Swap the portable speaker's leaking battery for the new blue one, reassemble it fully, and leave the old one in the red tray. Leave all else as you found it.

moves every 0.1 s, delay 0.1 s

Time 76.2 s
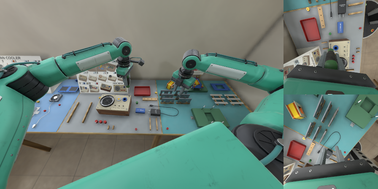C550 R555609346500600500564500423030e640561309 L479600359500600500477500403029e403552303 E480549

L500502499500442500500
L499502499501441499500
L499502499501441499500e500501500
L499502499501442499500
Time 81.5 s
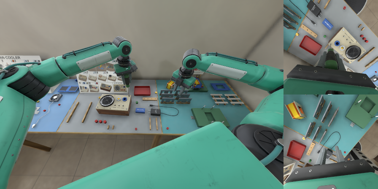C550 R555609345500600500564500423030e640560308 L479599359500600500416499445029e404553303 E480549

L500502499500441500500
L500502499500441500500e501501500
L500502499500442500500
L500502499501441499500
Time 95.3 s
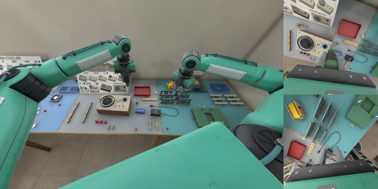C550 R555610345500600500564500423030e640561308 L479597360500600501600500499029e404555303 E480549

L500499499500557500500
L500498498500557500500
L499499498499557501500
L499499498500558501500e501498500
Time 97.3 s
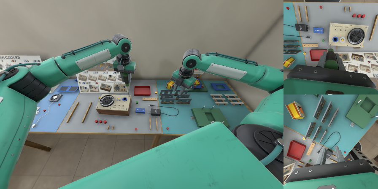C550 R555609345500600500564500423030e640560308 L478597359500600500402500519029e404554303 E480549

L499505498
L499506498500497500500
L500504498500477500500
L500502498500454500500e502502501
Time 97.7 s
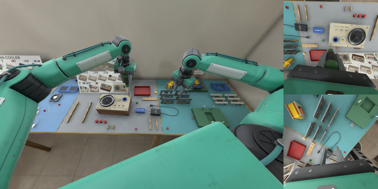C550 R555609345500600500564500423030e640560308 L478599359500600500401500513029e404555303 E480549

L500502498500443499500
L500502499500442499500e502502502
L500502499500441499500
L500502499500442499500e502502502
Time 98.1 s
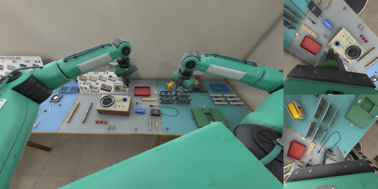C550 R555610345500600500564500423030e640561308 L479600359500600500423500437029e404557303 E480549

L500502499500442499500
L500502499500441499500
L500502499500441499500e501502501
L500502499500441500500
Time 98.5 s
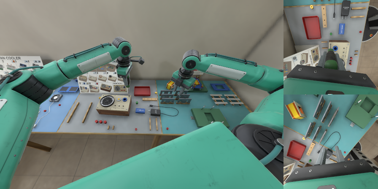C550 R555609346500600500564500423030e640561308 L479600359501600500498500400029e403557303 E480549

L500502499500442499500
L500502499500442499500e500502500
L499502499500442499500
L499502499500441499500
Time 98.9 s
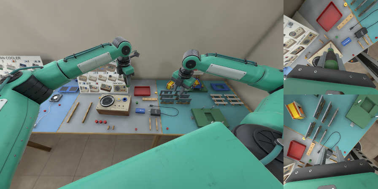C550 R555609346500600500564500423030e640561308 L479600360500600501567500426029e404556303 E480549

L499502499500441499500e502501502
L499502499500442499500
L499502498500441499500
L499502498500442500500
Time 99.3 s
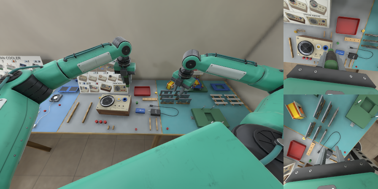C550 R555609346500600500564500423030e640561308 L479600360500600501600500503029e404556303 E480549

L499502498500441500500e501502500
L499502498500442499500
L499502498501441499500
L499501498500445500500e501503500
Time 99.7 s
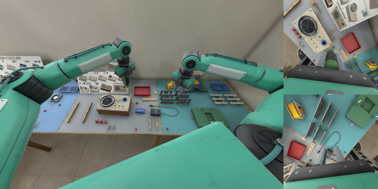C550 R555610346500600500564500423030e640561308 L478600360499600501563500578029e404557303 E480549

L499495498500466500500
L500490498500493500500
L500490498500523500500
L500495499500546500500
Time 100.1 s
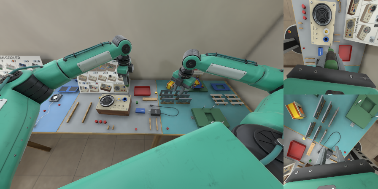C550 R555609345500600500564500423030e640561308 L478597359499600500519500598029e404556303 E480549

L499498499500556500500e500498500
L500499499499557500500
L500499499499557500500
L500499499500557500500
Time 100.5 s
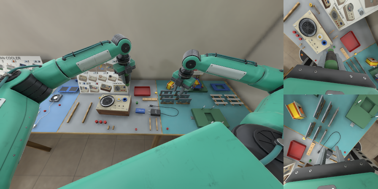C550 R555609345500600500564500423030e640561308 L478597359500600501581500558029e404556303 E480549

L500498499500557500500e501498500
L500499498500557501500
L500499498500557501500
L500499498500557500500
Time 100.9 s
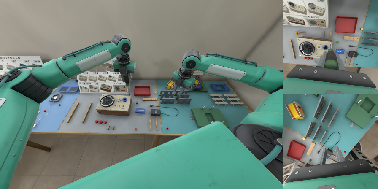C550 R555610345500600500564500423030e640561308 L479597360500600501597500476029e404556303 E480549

L500499498500557500500e502498501
L500499498500557501500
L499498498500557501500
L499499497499558500500
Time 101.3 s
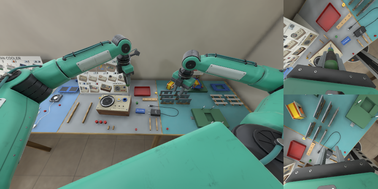C550 R555610345500600500564500423030e640561308 L479597359501600500536500407029e404556303 E480549

L499499498499558500500e501499500
L499499498500558500500
L499498498500557500500
L499499498500558500500
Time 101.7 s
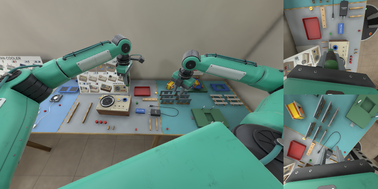C550 R555610345500600500564500423030e640561308 L479598359501600499452500412029e404556303 E480549

L499499498500557500500e501499500
L499500498500558500500
L499500499500557500500
L499500499500554500500
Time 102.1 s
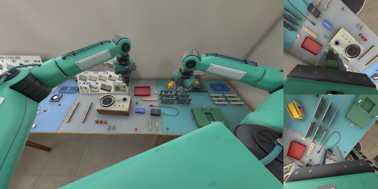C550 R555609345500600500564500423030e640561308 L479597359500600499405500468029e404555303 E480549

L499500498500534500500e502498501
L499499498500512500500
L499498499500502500500
hold
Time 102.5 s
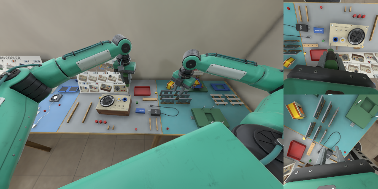C550 R555609345500600500564500423030e640561308 L479597359500600499402500519029e404555303 E480549

hold
L499500498
L499502498
L499505499
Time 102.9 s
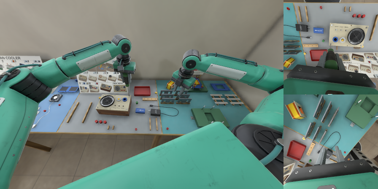C550 R555609345500600500564500423030e640561308 L478598359500600499402500519029e404555303 E480549

L499507499500496500500
L500505498500476500500
L500502498500455500500
L500502498500444500500e502502501
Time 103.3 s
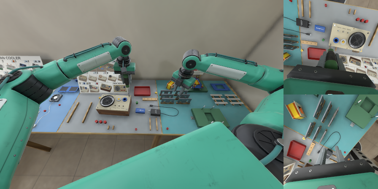C550 R555609345500600500564500423030e640561308 L478599359500600500401500485029e404557303 E480549

L500502499500442500500
L500502499500441500500
L500502499500441500500e502501501
L500502499500441500500
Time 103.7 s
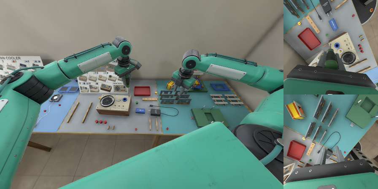C550 R555609346500600500564500423030e640561308 L479600359500600500438500422029e404557303 E480549

L500502499500441499500
L499502499500442499500
L499502499500442499500e500503500
L499502499500442500500
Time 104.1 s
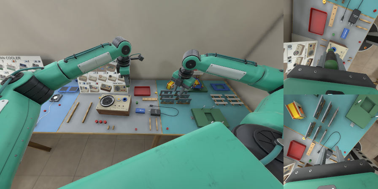C550 R555609345500600500564500423030e640561308 L479599360501600500519500402029e404558303 E480549

L500502499500441500500
L499502499500441500500e501502500
L499502499501442499500
L499502499501441499500
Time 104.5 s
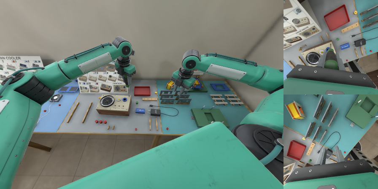C550 R555610345500600500564500423030e640561308 L479600360500600501587500451029e404558303 E480549

L499502499500441500500e503504501
L499502499500441500500
L498502498501441499500e501501501
L498502498501442499500
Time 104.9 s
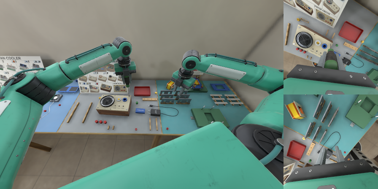C550 R555610345500600500564500423030e640561308 L478600360499600501594500535029e404559304 E480549

L498502498501442499500
L499502498500441500500
L499502499500445500500e503503501
L499502498500466500500
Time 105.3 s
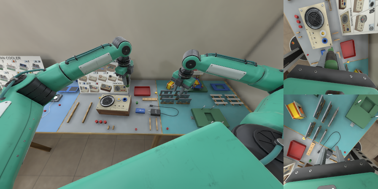C550 R555609346500600500564500423030e640561308 L478599360499600501535500594029e404560304 E480549

L499502498500487500500
L499502498500497500500
hold
hold
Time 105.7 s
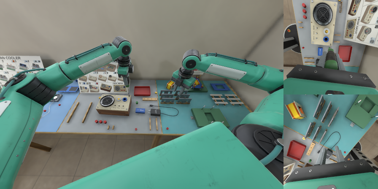C550 R555609345500600500564500423030e640561308 L478599360499600501515500599029e404560304 E480549

L499495499500503500500
L499488499500509500500
L499487497500527500500
L500492495500546500500
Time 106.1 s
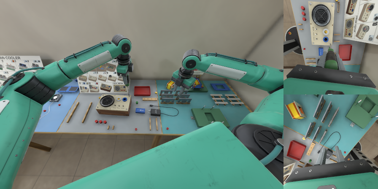C550 R555609345500600500564500423030e640561308 L478596359499600501526500597029e404559303 E480549

L499497493500555500500e498495500
L499498490499557500500
L499499487499557501500
L499499485500557501500
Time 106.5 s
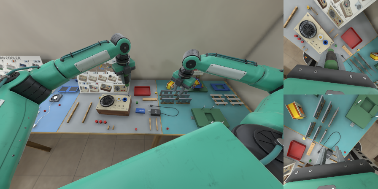C550 R555609345500600500564500423030e640561308 L478596356500600501588500548029e402557303 E480549

L499499483500557500500
L499499481499557500500e491501496
L499499480499557500500e493499497
L498499480499557501500e491499496
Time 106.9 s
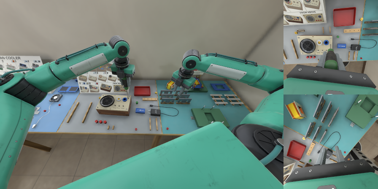C550 R555609345500600500564500423030e640561308 L478596349501600501594500465029e399558301 E480549

L498499480499557501500
L498498480499557500500
L498498480500558500500
L498499481500557500500
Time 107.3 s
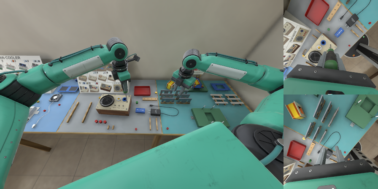C550 R555609345500600500564500423030e640560308 L477595341501600500535500406029e395557299 E480549

L499499483499557500500e494499497
L499499484499557500500e494493497
L499499486500558500500e495485497
L498500489500557500500e494491497
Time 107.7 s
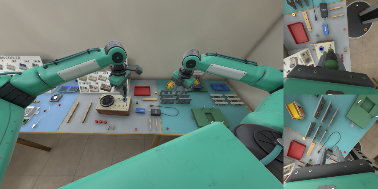C550 R555609345500600500564500423030e640561308 L477596335501600499452500412029e392557298 E480549

L498499492500557500500e499497499
L498500495500557500500
L499501497500557500500
L499499499500553500500
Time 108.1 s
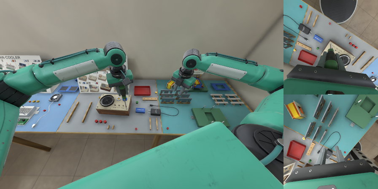C550 R555608345500600500564500423030e640560308 L476595332500600499402500479029e391554297 E480549

L499500498500534500500
hold
L499499499500502500500
hold
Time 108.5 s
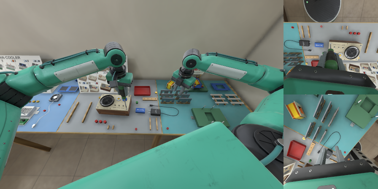C550 R555608345500600500564500423030e640560308 L476595332500600499402500519029e391556297 E480549

hold
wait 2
L499504498
L499510497
L499512498
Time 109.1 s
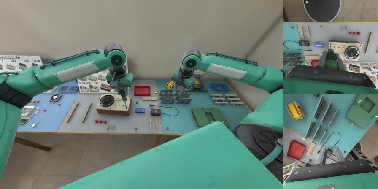C550 R555609345500600500564500423030e640560308 L476598332500600499402500519029e390557297 E480549

L500509499500496500500
L500505499500475500500e500500500
L500503498500453500500e500499500
L500503498500442499500
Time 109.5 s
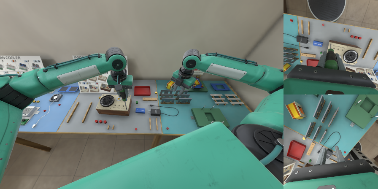C550 R555609346500600500564500423030e640561309 L476600332500600499401500484029e390558297 E480549

L500503498500440499500
L500503499500440499500e500500500
L500503499500439500500
L500503499500439500500
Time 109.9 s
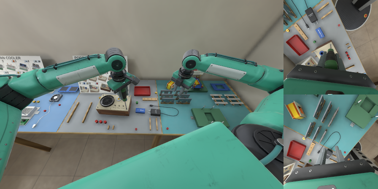C550 R555609346500600500564500423030e640561309 L476600332501600500441501419029e390558297 E480549

L500503499500439499500
L500503499500439499500
L500503499500440499500e502500501
L500503500500439499500
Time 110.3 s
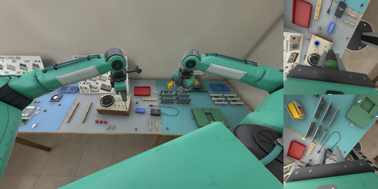C550 R555609346500600500564500423030e640561309 L477600333501600501537501407029e390558297 E480549

L499503500500438499500
L499503499500439499500e500502500
L499503499500439499500
L499503499500439499500
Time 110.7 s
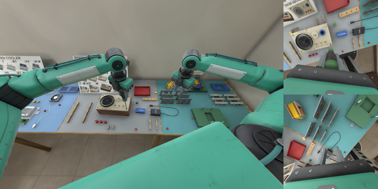C550 R555609346500600500564500423030e640561308 L476600333500600501592500461029e390558297 E480549

L499503499500440499500e499499500
L499503499500439499500
L499503498500440499500
L499503498500439499500
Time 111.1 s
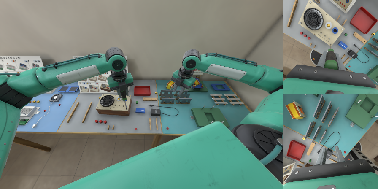C550 R555609346500600500564500423030e640561309 L476600333499600501588500547029e390556297 E480549

L499502498500443499500
L499496498500465500500
L500491498500492500500
L500491498500523500500e500493500
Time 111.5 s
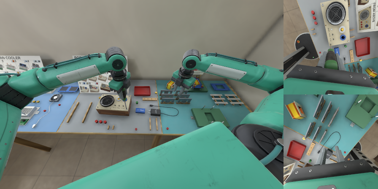C550 R555609345500600500564500423030e640561308 L476599333499600500543500590029e390557297 E480549

L500495499500546500500
L500498499500556500500
L500499499500557500500
L500499499500557500500
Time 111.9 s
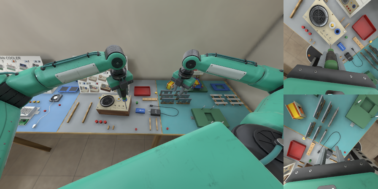C550 R555609345500600500564500423030e640561308 L476598333500600501594500535029e390556297 E480549

L500499499500557501500
L500499498500558501500e501500501
L500499498499558500500
L500499498499558500500
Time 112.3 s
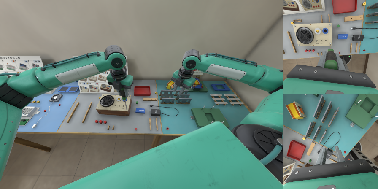C550 R555609345500600500564500423030e640561308 L477598333500600501592500462029e390557297 E480549

L500499498500558500500
L500499498501558500500
L499499498500558501500e499498500
L499499498500558501500
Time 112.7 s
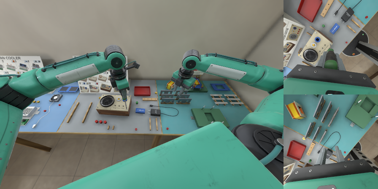C550 R555609345500600500564500423030e640561308 L477598332501600500531500405029e390558297 E480549

L500498498500557500500
L499499498500558500500
L499499498500557500500
L499499498500557500500
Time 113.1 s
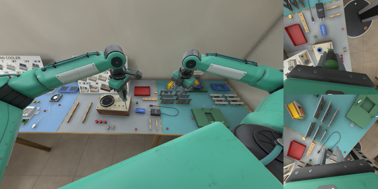C550 R555609345500600500564500423030e640561308 L477598332501600499440500420029e390558297 E480549

L499499498500558500500e502498501
L498500498500558500500
L498500499500558500500
L499500499500558500500
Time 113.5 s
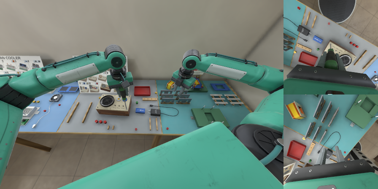C550 R555609345500600500564500423030e640561308 L476598332500600499401500484029e390558297 E480549

L499500499500554500500
L499500498500534500500
L499499498500512500500
L499498499500502500500
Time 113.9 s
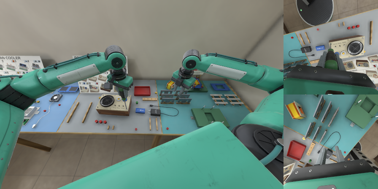C550 R555609345500600500564500423030e640561308 L476598332500600499410500544029e391559297 E480549

hold
hold
L499501498
L499503498
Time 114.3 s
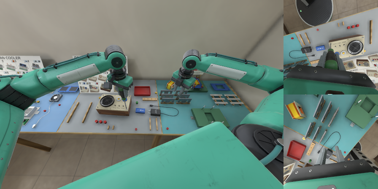C550 R555609345500600500564500423030e640561308 L476598332500600499410500545029e391559297 E480549

L499505499
L499506499500496500500
L499504498500476500500
L500503498500455500500e500500500
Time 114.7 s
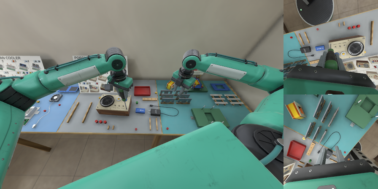C550 R555609345500600500564500423030e640561308 L476600332500600499408500539029e390560297 E480549

L500503498500444500500
L500503498500442500500
L500503499500441500500
L500503499499442500500e502501501
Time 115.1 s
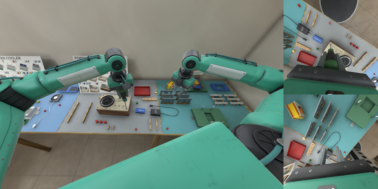C550 R555610346500600500564500423030e640561308 L476600332501600500413501450029e390561297 E480549

L500503499500441500500
L500503499500442500500
L499503499500442499500
L499503499500442499500e500500500
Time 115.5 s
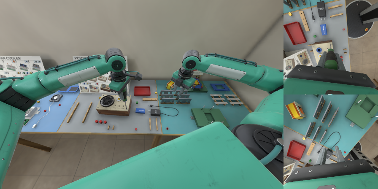C550 R555610346500600500564500423030e640561309 L476600333501600500472500404029e390561297 E480549

L499503500500442500500
L500503500500442500500
L499503500500441500500
L499503499500441500500
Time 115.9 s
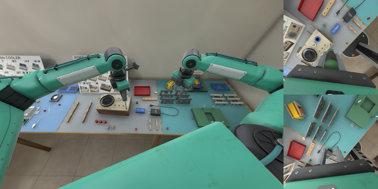C550 R555609346500600500564500423030e640561309 L476600333501600501554500416029e390560297 E480549

L498503499500441499500e501502500
L498503499500442500500
L498503499500442500500
L499503499500442500500e501500501
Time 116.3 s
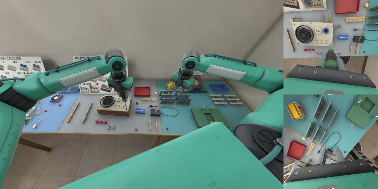C550 R555610346500600500564500423030e640561309 L476601333500600501600500497029e390562297 E480549

L498503499500441500500
L498503498500442500500
L498503498501441500500
L499502498501446500500
